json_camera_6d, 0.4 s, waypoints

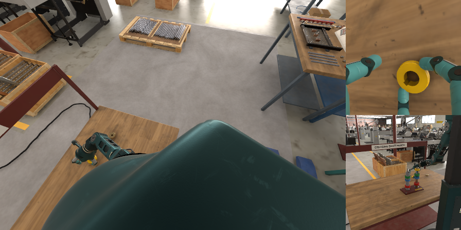R -529 281 789, -36 61 71, 81 -18 56, 62, tips 0 -46 153, 32 18 154, -31 18 154. Base. Camera 852, 0 -49 -87
{"arm": {"position": [-0.529, 0.281, 0.789], "rotation": [-0.466, -0.774, 0.429, 0.809, -0.177, 0.561], "gripper": 0.062, "thumb": [0.000, -0.046, 0.153], "index": [0.032, 0.018, 0.154], "middle": [-0.031, 0.018, 0.154]}, "base": [0.000, 0.000, 0.000]}

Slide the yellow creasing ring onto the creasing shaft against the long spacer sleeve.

{"arm": {"position": [-0.528, 0.279, 0.764], "rotation": [-0.466, -0.774, 0.428, 0.809, -0.177, 0.561], "gripper": 0.048, "thumb": [0.000, -0.046, 0.153], "index": [0.019, 0.011, 0.150], "middle": [-0.019, 0.011, 0.150]}, "base": [0.000, 0.000, 0.000]}
